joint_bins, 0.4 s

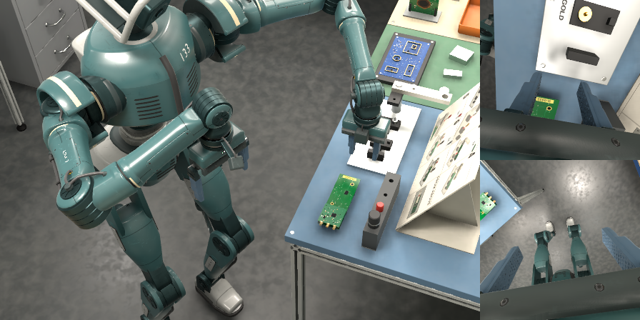R joints 101 27 -71 100 -75 112 -102, 408 -85 1193, 0 0 -100, 0 -100 0, 110. L joints 80 73 -97 106 -98 75 -31, 408 372 914, 0 0 -100, 91 41 0, 50. Torso joints 450. Base. Camera 1255 -684 2427, -52 40 -75, 66 74 -6

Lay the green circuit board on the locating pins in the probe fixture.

128 128 128 128 128 128 128 255 125 83 134 124 123 137 169 181 128 128 128 128
